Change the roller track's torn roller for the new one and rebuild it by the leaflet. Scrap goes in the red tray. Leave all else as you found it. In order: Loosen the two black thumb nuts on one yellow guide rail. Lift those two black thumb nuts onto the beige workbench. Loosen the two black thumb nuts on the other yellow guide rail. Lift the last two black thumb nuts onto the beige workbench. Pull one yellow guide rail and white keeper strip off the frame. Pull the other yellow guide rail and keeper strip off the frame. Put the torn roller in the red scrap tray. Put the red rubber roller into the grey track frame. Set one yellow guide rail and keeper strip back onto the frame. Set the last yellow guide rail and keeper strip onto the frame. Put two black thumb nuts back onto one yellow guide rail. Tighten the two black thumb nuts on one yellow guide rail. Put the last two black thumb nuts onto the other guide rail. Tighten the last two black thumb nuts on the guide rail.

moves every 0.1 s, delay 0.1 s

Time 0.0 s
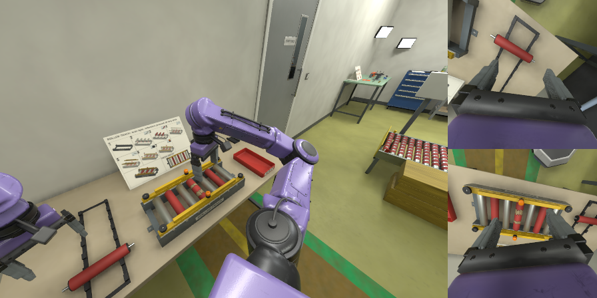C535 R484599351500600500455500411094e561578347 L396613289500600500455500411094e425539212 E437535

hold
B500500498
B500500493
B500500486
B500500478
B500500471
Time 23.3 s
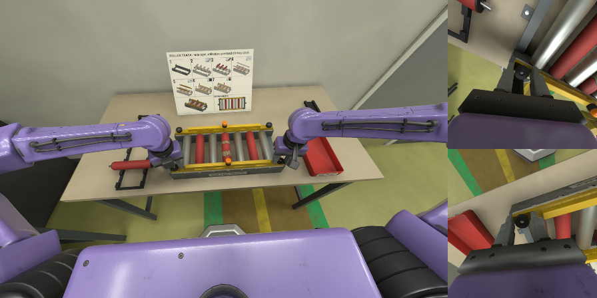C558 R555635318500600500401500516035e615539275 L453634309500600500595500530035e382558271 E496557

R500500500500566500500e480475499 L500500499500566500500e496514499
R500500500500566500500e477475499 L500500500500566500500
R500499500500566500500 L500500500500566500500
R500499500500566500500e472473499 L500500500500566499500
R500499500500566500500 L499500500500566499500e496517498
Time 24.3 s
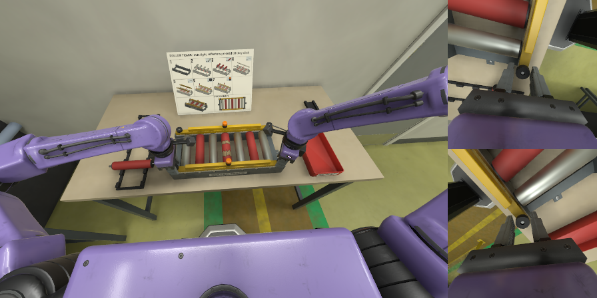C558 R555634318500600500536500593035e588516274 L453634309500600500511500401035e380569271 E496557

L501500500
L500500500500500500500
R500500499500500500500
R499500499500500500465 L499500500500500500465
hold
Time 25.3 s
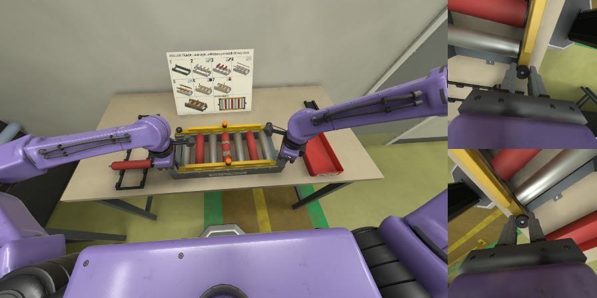C558 R555634318500600500528500596026e587516274 L453635309500600500518500402026e379569271 E496557

R500500500500440500500e534518501 L500500501500440500500
R500500500500436500500e542525501 L500500501500435500500
R500500500499434500500 L500500501500434500500
R500500500499434500500e538529501 L500500501500433500500
R500500500499434500500 L500500501500433500500
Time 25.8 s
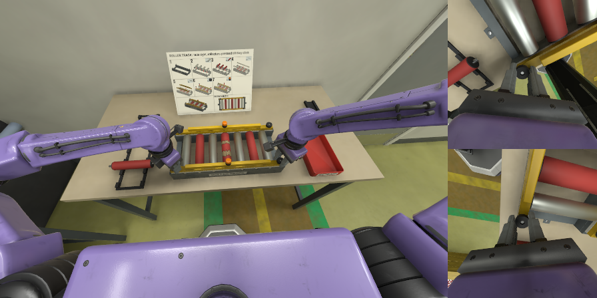C558 R555634318500600501446500584026e599522274 L453634309500600500586500449026e380565270 E496557

R500500500499434500500e532530500 L500500501500433501500e503490501
R500500500499434500500 L500500501500434501500
R500500500499434500500e524528501 L500500501500434500500
R500500500499434500500 L500500501500433500500
R500500500499434500500e518526501 L500500501500433500500e504487501
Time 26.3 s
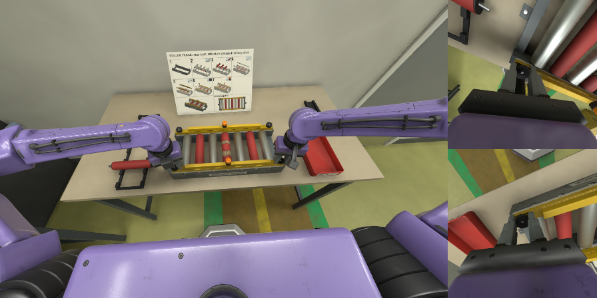C558 R555634318500600500400500500026e612535275 L453634309500600500589500545026e381560271 E496557

R500500500499434500500 L500500501500433500500
R500500500500434500500 L500500501500434500500
R500500500500434500500 L500500501499434500500e506486501
R499500500500434500500 L500500501499434500500
R499500500500434500500 L500500501499433500500e505486500
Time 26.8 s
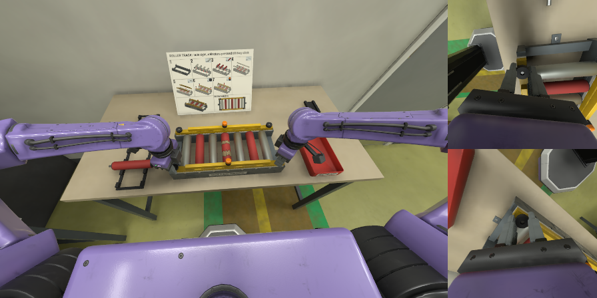C558 R555634318500600500447500415026e618544275 L453634309500600500509500600026e383554271 E496557

R499500500500434500500 L500500500499433500500
R499500500500434500500 L500500500500433500500e508484500
R500500500500434500500 L500500500500433500500
R499500500500434500500 L500500500500434500500e509482499
R499500500500434500500 L500500500500434500500
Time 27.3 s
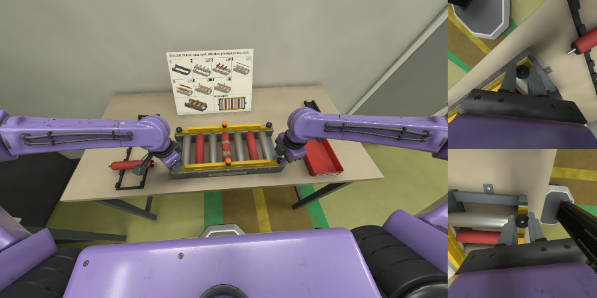C558 R555634318500600500552500415026e622552275 L453634309500600500415500552026e387545270 E496557

R499500500499434500500e504513501 L500500500500434500500e511480499
R499500500499433500500 L500500500500434499500
R499500500499433500500 L500500500500434499500e514479498
R499500500500434500500 L500500500500434500500
R499500500500434500500 L500500500500434500500e518478498
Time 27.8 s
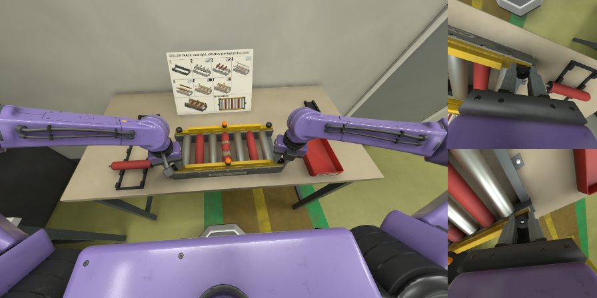C558 R555634318500600500599500489026e623556275 L453634309500600500406500465026e391538270 E496557

R499500500500434500500 L500500500500433500500
R499500500500434500500 L500500500500434500500e521477496
R499500500500434500500e503512500 L500500500500434500500
R500500500500434500500 L501500500500434500500e541467494
R500500500500439500500 L501500500500439500500e556461491
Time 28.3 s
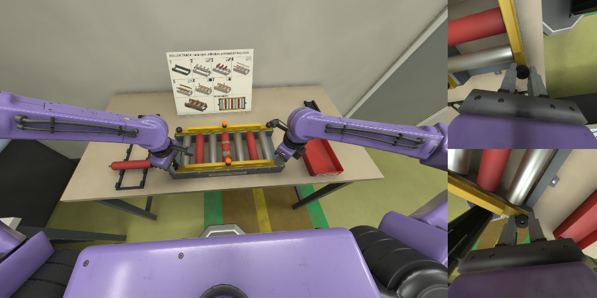C558 R555634318500600500563500578026e625560275 L453634309500600500480500402026e401527269 E496557

R500500500500458500500 L500500501500458500500
hold
hold
hold
hold
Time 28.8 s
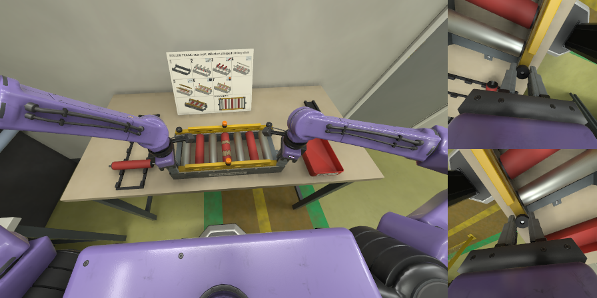C558 R555634318500600500521500598026e625563275 L453634309500600500527500404026e415517267 E496557

R500500500500500500510 L500500501500501500510
R500500500500500500509 L500500501500501500509
hold
hold
R500500500500505500500 L500499499500505500500e505497499
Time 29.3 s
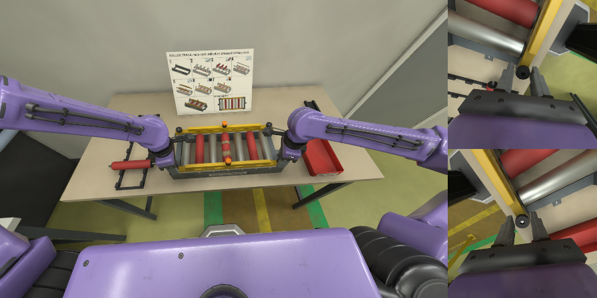C558 R555634318500600500521500598035e625563274 L453634309500600500526500403035e415517267 E496557

R499500500500524500500 L500499499500524500500e500499500
R499500500500546500500 L500500499501546500500
R499500500500560500500 L500500500500560500500e472516505
R500499500500565500500 L499501500500565500500
R499499500500566500500e498494501 L499500500500566500500e465525506
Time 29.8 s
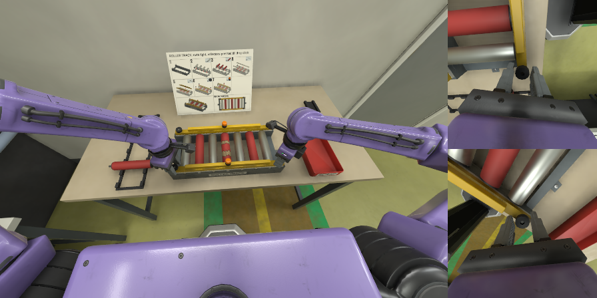C558 R555634318500600500568500573035e625561275 L453634309500600500473500404035e412519267 E496557

R500499500500566499500 L499500500500566500500
R500500500500566499500 L500500500500566500500e470527504
R501500500500566500500 L500500500500566500500
R500500500500566500500 L501500500500566500500e475527504
R500500499500566500500e498492500 L500500500500566500500
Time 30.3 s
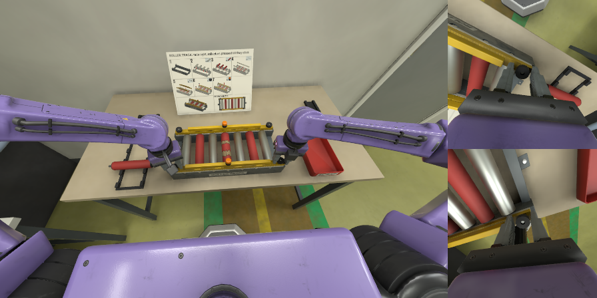C558 R555634318500600500598500482035e624558275 L453634309500600500404500472035e398529269 E496557

R500500499500566500500 L500500500500566500500
R500500500500566500500 L500501500500565500500e483523502
R501500500500566500500 L500500500500565500500
R500500500500566500500 L500500500500566500500
R500500500500566500500e495487501 L500500500500566500500e487521501
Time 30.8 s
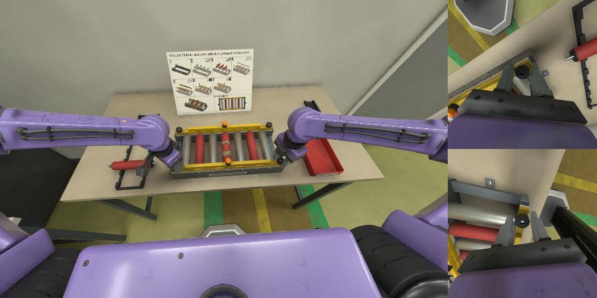C558 R555634318500600500537500407035e623554275 L453634309500600500425500566035e390540270 E496557

R500500500500566500500 L500500500500566500500
R500500500500567500500e493486501 L500500500500566500500
R500500500500566500500 L500500500501566500500
R500499500500566500500e492483500 L500500500500566500500e491518500
R500499500500566500500 L500500499500566500500
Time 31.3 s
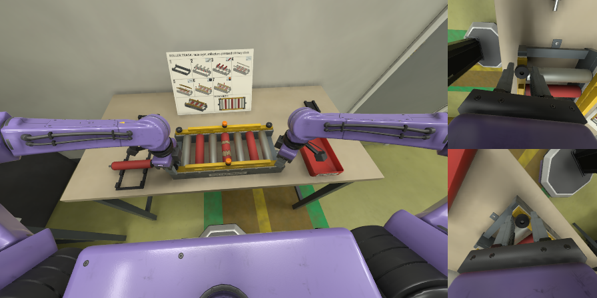C558 R555634318500600500441500419035e620547275 L453634309500600500516500599035e385548271 E496557

R500500500500566500500e489481500 L500500500500566500500
R500500500500566500500 L500501500500566500500
R500500500500566500500e486478500 L500500500500566500500
R500499500500566500500 L500500500500566500500e494516500
R500500499500566501500 L500500500500566499500
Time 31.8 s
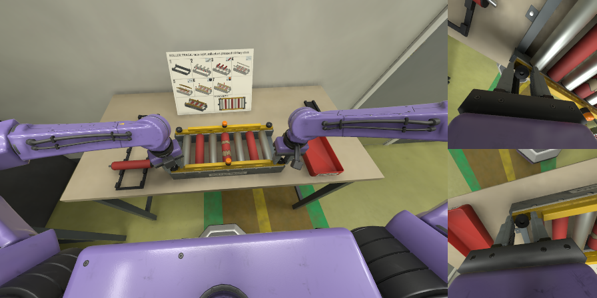C558 R555634318500600500401500516035e613536275 L453634309500600500595500530035e382556271 E496557

R500500500500566500500e478474499 L499501500500566499500
R500500500500566500500 L499500500500566500500
R500499500500566500500e473473499 L500500499500566500500
R500499500500566500500 L500500500500566500500
R500500500500566500500e469475499 L500500500500566500500e496517499
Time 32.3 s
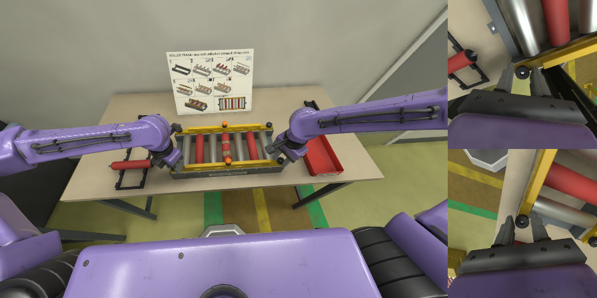C558 R555634318500600500461500592035e602524274 L453634309500600500576500435035e381562271 E496557

R500500500500566500500e457472498 L500500500500566500500
R500500500500561500500e447470497 L500500500500561500500
R500499500501541500500 L500500500500542499500
R500499501501520500500
hold
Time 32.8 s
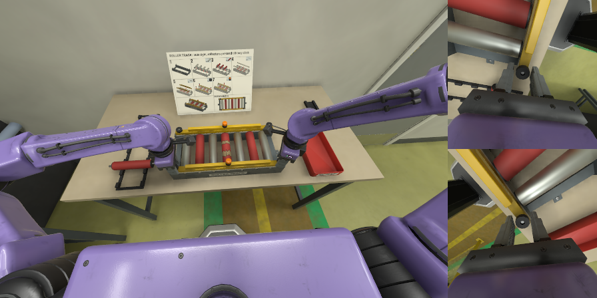C558 R555634318500600500535500594035e586515273 L453634309500600500512500401035e380567271 E496557

hold
hold
R500500499500499500465 L500500500500500500465
L499500500
hold
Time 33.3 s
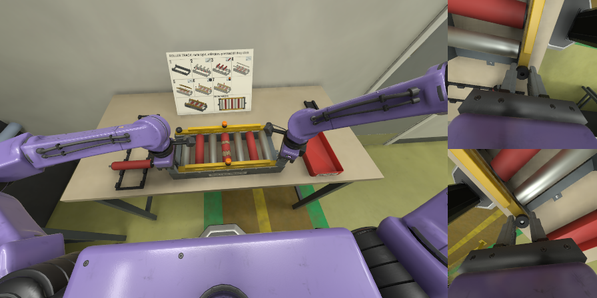C558 R555634318500600500537500593027e584514273 L453634309500600500510500400025e379567270 E496557

R500500500
R500500500500495500500e497499500 L499500500500495500500
R500500500500476500500e502501500 L499500500500475501500
R500500500500455500500 L499500500500454501500
R500500500500440500500e534517502 L499500500500439501500e501491500
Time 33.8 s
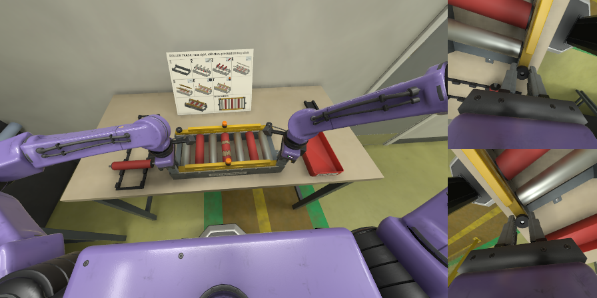C558 R555634318500600500521500598027e584514273 L453634309500600500525500403025e379567271 E496557

R500500500500435500500e543523503 L499500500500434501500
R500500500500434500500e543526503 L499500500500433501500
R499500500500434500500e539527502 L499500500500433501500
R500500500500434500500 L499500500500434500500
R500500500500434500500e532528501 L500500500500434500500
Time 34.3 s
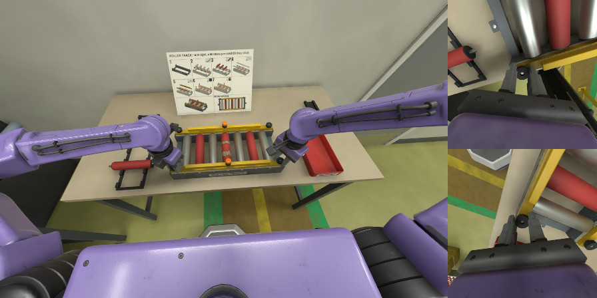C558 R555634318500600500430500572027e600523274 L453634309500600500595500468025e380563270 E496557

R500500500500434500500 L500500499500434500500
R500500500500434500500e526529501 L500500499499434500500e504487501
R500500500500434500500 L500500499499434500500
R500500500500434500500e520528500 L500500499499434500500e505488501
R499500500500434500500 L501500500499434500500
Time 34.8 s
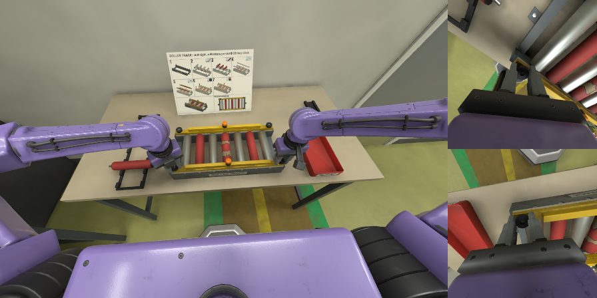C558 R555634318500600500402500479027e612535274 L453634309500600501578499563025e382557270 E496557

R499500500500434500500e515525501 L501500500499434500500e506486501
R500500500500434500500 L501500500499434500500
R499500500500435500500 L501500500499433500500e507485501
R499500500500434500500 L501500500499433500500
R499500500500434500500 L501500500500434499500
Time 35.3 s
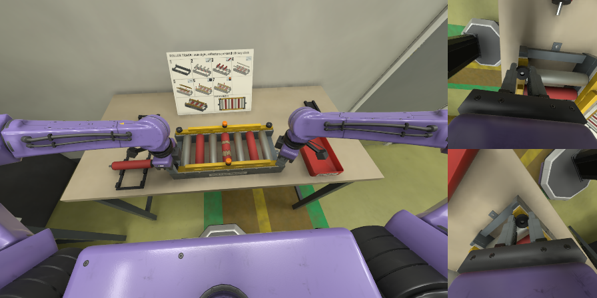C558 R555634318500600500465500406027e619545275 L453634309500600500489500599025e384550271 E496557

R499500500500434500500 L501500501500434499500e509482499
R499500500500434500500 L501500501500434499500
R499500500500434500500 L501500501500434499500e511482499
R500500500500434500500 L501500501500434499500
R500500500500434500500 L501500501500434499500e513481498
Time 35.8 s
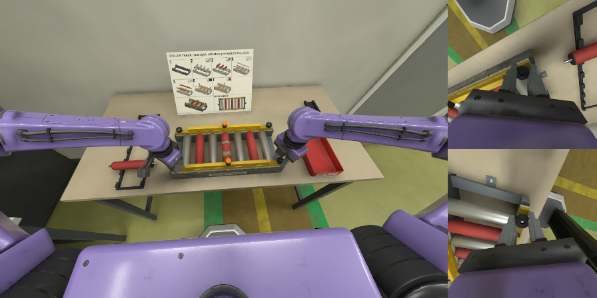C558 R555634318500600500568500427027e622552275 L453634309499600500406500534025e390540270 E496557

R500500500500434500500 L501500502500433499500
R500500500500434500500 L500500502500433500500e516479498
R500500500500434500500e504513500 L500500502500434500500
R500500500500434500500 L500500502501434500500
R500500500500434500500 L500500501501434500500e525475496
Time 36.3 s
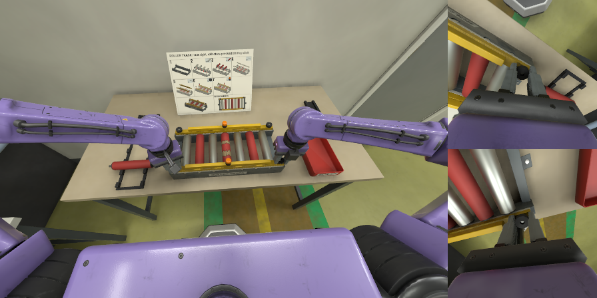C558 R555634318500600500600500509027e623556275 L453634309500600499415500447025e396532270 E496557

R500500500500434500500 L500500501501434500500
R500500500500433500500e503512500 L499500501500434500500e530476494
R500500500500433500500 L499500501500434500500
R500500500500439500500 L499500501500439500500e547471492
R499500500500459500500 L499500501500458501500
